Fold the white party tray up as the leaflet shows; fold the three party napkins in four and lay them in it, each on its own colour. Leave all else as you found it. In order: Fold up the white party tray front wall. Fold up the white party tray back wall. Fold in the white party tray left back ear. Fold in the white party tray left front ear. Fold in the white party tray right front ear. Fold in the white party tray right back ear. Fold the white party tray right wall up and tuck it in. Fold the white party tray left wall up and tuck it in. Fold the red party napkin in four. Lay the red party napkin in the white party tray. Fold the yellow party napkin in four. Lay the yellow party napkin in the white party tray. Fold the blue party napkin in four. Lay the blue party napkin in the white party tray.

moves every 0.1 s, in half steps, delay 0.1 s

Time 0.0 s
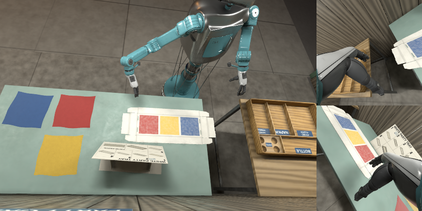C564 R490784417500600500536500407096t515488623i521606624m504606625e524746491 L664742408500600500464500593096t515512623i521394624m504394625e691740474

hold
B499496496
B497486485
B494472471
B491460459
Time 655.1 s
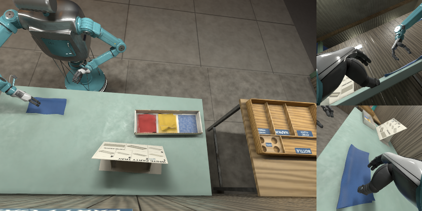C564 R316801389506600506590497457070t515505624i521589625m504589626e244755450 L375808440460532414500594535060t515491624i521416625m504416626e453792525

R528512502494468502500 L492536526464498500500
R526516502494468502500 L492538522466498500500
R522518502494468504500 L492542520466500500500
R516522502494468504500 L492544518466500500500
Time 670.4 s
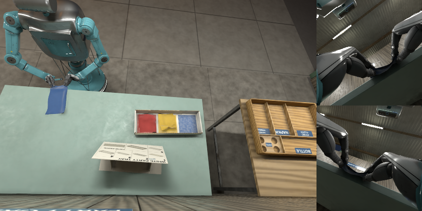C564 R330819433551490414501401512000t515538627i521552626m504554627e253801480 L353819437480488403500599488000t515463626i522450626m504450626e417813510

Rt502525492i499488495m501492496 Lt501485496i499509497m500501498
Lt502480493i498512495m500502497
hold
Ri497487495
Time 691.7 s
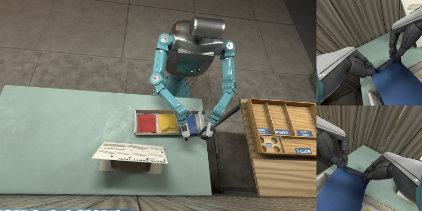C564 R588793333537593495504493400000t514541626i522553627m505553626e530759421 L611793334466594493497507600000t514460625i521449626m504449625e668764422

hold
R500498498 L500500498
R500494494 L500496494
R500490490498500500500 L500490490498500500500
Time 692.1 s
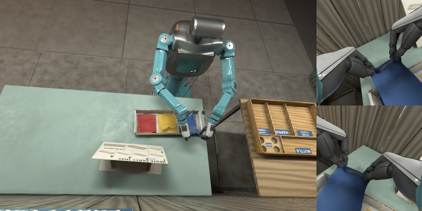C564 R588793333537593495503493400000t514541626i522553627m505553626e530759421 L611793334466594493497507600000t514460625i521449626m504449625e668764422

R500486486 L502486486
R500486484496500500500 L502484484496500500500
R500484484 L502482482
R500486486 L502484486
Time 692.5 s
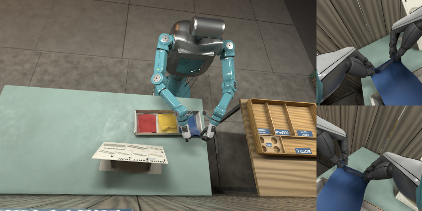C564 R589790330537593493503491400000t514541626i522553627m505553626e533757420 L612790331466594491497509600000t514460625i521449626m504449625e666761421

R500488488498500498500 L502490490498500500500
R498494492 L502494494
R498498496498500500500
R500496504 L500498504498500500500
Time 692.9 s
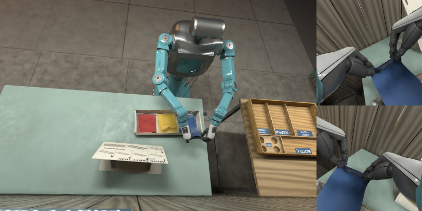C564 R589788328538592492503490401000t514541626i522553627m505553626e535755420 L612788329466593490497510599000t514460625i521449626m504449625e665759420

R500496514498500500500 L500498516
R498494528496500500500 L500496528496500500500
R496496540496500500500 L500494540496500500500
R498496546494500500500 L498496546494500500500
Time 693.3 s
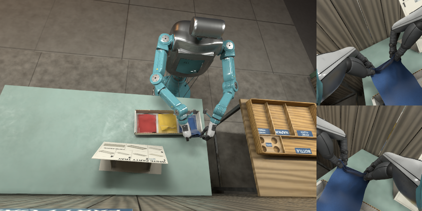C564 R589787332538592490503488401000t514541626i522553627m505553626e531757421 L612787333466593487497512599000t514460625i521449626m504449625e668762421

R498500548494500500500 L498500546494500500500
R498502548494500500500e452518518 L500506546494500500500
R498506548492500500500 L500508546492500500500
R498510542494500500500 L500508540494500500500
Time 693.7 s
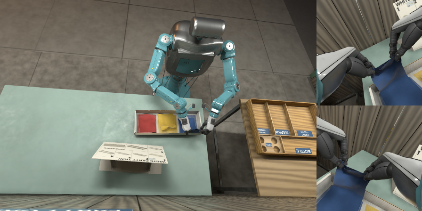C564 R588787341538591485503482402000t514541626i522553627m505553626e520762424 L611787342466592483497518598000t514460625i521449626m504449625e675769425

R498508532496500500500 L498506532496500500500
R498506518 L498506520
hold
hold
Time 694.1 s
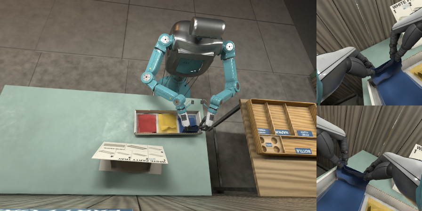C564 R588789347538591482503480402000t514541626i522553627m505553626e515765427 L611788348466592480497521598000t514460625i521449626m504449625e679773428

R500500500
hold
hold
hold
R498502506496500500500 L500500506498500498500e508498502
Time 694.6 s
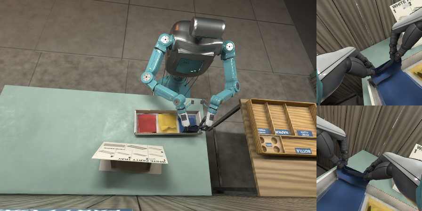C564 R588789347538591482503480402000t514541626i522553627m505553626e515765427 L611789348466592480497520598000t514460625i521449626m504449625e679773428

R498502514494498498500 L498502514496500498500e512504506
R496506524494498498500 L498504524494498500500e514512512
R494506528494498500500 L496508530492498500500
R494510530492498500500 L496508532492498500500
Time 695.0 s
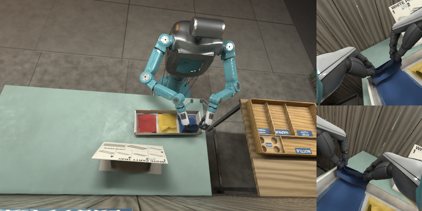C564 R588789350539590480504476403000t514541626i522553627m505553626e512767429 L611789351467591477496523597000t514460625i521449626m504449625e681774429

R496512528492496500500 L496512532492496500500
R496514528492496500500 L496514530492496500500
R496516526492498500500 L496516528492498498500
R496518526492498498500 L496518528492498498500
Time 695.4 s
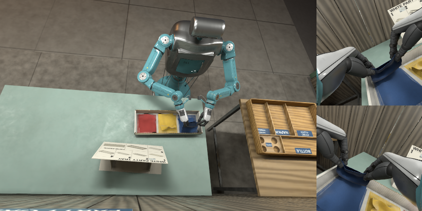C564 R587791356539589475506471405000t514541626i522553627m505553626e508771433 L610791357467590471494529596000t514460625i521449626m504449625e683779432

R496520526492498500500 L496520528492498500500
R496522524492498500500 L496524528492498500500
R498522524492498500500 L498524524492498498500
R498524522494498498500 L498524522494498498500
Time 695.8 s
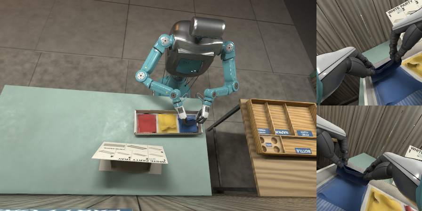C564 R586795361539587470507465407000t514541626i522553627m505553626e505775438 L609795363468588465493535593000t514460625i521449626m504449625e684784437

R496524520494498500500 L498524520494498500500
R498526518494498500500 L498528520496498500500
R498526516496498500500e490510516 L498528518496498500500e506514516
R496528514496498500500 L498530516496498500500
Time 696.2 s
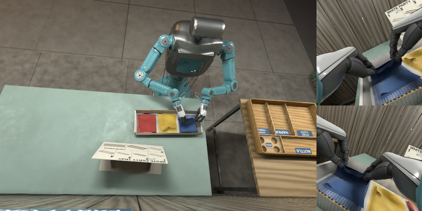C564 R586800365540585467508461408000t514541626i522553627m505553626e503780442 L609800367469587461492539592000t514460625i521449626m504449625e685788441

R496528512496498500500 L496530516496500500500
R498526510 L498524512496500498500
R500518506498500500500 L500518508
R500510502
